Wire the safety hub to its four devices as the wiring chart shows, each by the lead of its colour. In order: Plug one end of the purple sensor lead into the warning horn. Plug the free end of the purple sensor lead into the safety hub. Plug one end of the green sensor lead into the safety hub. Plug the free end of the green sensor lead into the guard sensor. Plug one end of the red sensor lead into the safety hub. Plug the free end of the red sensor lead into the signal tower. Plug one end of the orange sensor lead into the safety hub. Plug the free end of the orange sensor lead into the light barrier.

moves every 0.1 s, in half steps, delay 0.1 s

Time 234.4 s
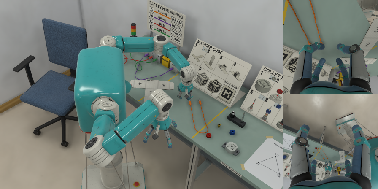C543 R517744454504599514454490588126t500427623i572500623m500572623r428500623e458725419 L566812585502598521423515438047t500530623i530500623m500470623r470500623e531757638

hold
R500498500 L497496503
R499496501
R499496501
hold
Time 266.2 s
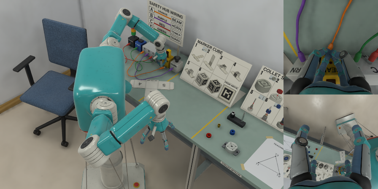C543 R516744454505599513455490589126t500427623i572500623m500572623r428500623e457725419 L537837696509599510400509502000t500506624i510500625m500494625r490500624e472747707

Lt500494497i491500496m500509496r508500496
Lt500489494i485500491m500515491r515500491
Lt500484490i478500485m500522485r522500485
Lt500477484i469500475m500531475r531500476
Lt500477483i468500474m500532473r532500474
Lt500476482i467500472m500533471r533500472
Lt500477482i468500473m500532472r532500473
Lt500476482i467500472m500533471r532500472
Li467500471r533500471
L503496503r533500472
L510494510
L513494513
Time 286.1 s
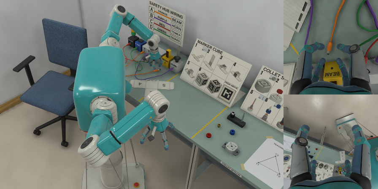C543 R516744454505599513455490589126t500427623i572500623m500572623r428500623e457725419 L526833689509599506402507520046t500530623i530500623m500470623r470500623e464742708

L503528500501524499500i495500500r505500500
L501534499499524499500t500494500m500504500r505500500
L501534499499522499500t500495500i495500500m500504500r505500500e516512498
L500530500t500495500i495500500m500504500r505500500
L501522499500504500500t500495500i495500500m500504500r505500500
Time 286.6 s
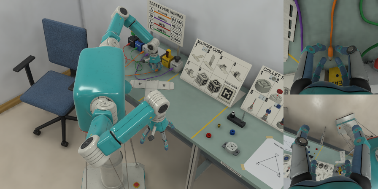C543 R516744454505599513455490589126t500427623i572500623m500572623r428500623e457726419 L527842688510599504407508537033t500522623i524500623m500476623r476500623e467746708

L499514499t500495500i495500500m500505500r505500500
Lt500495500i495500500r505500500
L499502501t500495500i495500500m500505500r506500500
Lt500495500i495500500m500505500r506500500
Lt500495500i495500500m500505500r506500500
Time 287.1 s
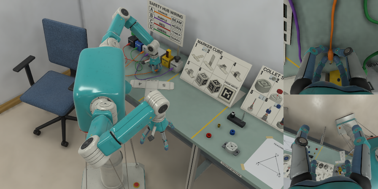C543 R516744454505599514455490589126t500427623i572500623m500572623r428500623e457726419 L527844688510599504408508538020t500514623i517500623m500481623r483500624e468747708

Lt500501500i498500500m500499500r501500499
Lt500492496i488500494m500513494r514500493
L500502500t500484490i477500485m500525485r525500484
Lt500478485i470500477m500533477r532500476
Li471500479m500531478r530500478
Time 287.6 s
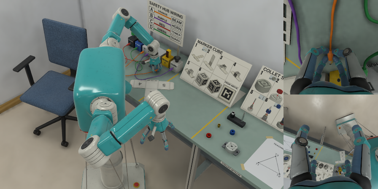C543 R516744454505599513455490589126t500427623i572500623m500572623r428500623e457726419 L527844688510599504408508537015t500512622i514500622m500483622r486500622e468747708

Lt500480487m500530479
Lt500486491i479500487m500523486r522500486
Lt500487492i480500488m500522487r521500487
Lt500485491i477500486m500525485r524500485
Lt500482489i474500483m500528482r527500482
Lt500480487i472500480m500530479r530500479
L499494499t500486492i479500487m500523486r523500486
L497476497501494499500t500487492i480500488m500522487r521500487
L497454494503486497500
L496436490503474494500
L499434490503462494500
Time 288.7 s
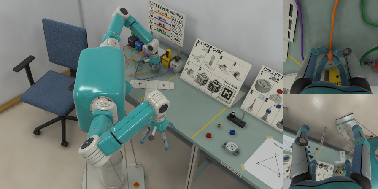C543 R516744454505599513455490589126t500427623i572500623m500572623r428500623e457726419 L526836687512599506404510527015t500512622i514500622m500483622r486500622e465743708

L516468510504460496500
L534508531503466497500
L533528532501480499500
L521528521501492499500
L509514508
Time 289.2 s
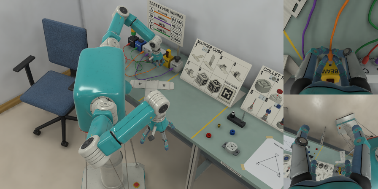C543 R517744454505599513455490589126t500427623i572500623m500572623r428500623e457726419 L532836692512599512401511503015t500512622i514500622m500483622r486500622e469745708

hold
hold
hold
L509496508
L517496514
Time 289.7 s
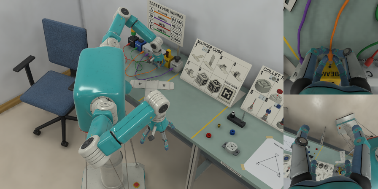C543 R516744454505599513455490589126t500427623i572500623m500572623r428500623e457726419 L533838693512599512401512503015t500512622i514500622m500483622r486500622e469746708

L520498514
L516500513
L513498510
L510494507
L507494507
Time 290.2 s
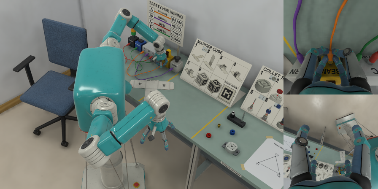C543 R516744454505599514455490589126t500427623i572500623m500572623r428500623e457726419 L537838696512599512401511503015t500512622i514500622m500483622r486500622e471748707

Lt500484490i477500485m500525484r524500484
Lt500482489i474500483m500528482r527500482
Lt500480487i472500480m500530479r529500479
hold
L509494508500500497500
L514492514503500494500
L519492518506500494500
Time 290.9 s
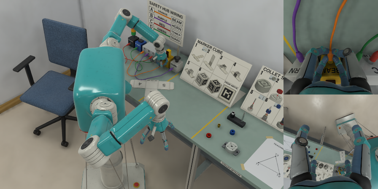C543 R516744454505599514455490589126t500427623i572500623m500572623r428500623e457726419 L538838697513598512401512503015t500512622i514500622m500484622r486500622e472748707

L521492521506500494500
hold
L517492517r530500479
hold
hold
L506492506
